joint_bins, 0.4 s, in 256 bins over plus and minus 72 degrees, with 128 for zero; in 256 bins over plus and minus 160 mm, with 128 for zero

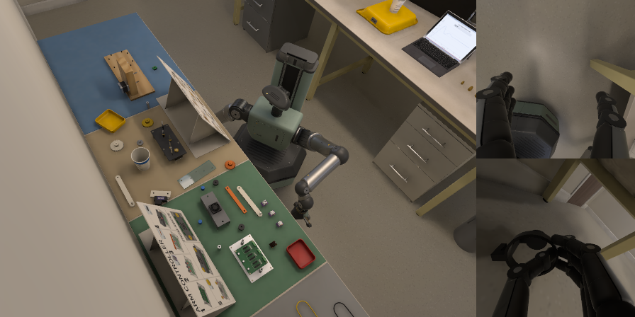R joints 7 43 -19 54 62 -57 98, 378 -822 100, -8 -96 -25, -71 -12 69, 0, tips 0 -6 144, 23 2 145, 0 8 147, -23 4 145. L joints 144 35 -144 85 -79 43 -96, 558 364 467, 0 0 -100, 77 -63 0, 126, tips 0 76 145, 23 -74 147, 0 -74 147, -23 -74 147. Torso joints 37. Base. Camera 1374 266 2160, -51 -18 -84, -45 89 8

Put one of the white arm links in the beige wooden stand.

115 133 133 141 133 123 130 0 128 128 128 128 128 128 128 128 128 128 128 128 128 128 128 128 128 128 128 255 128 128 128 128 128 128 128 128 128 128 128 128 128 128 128 128
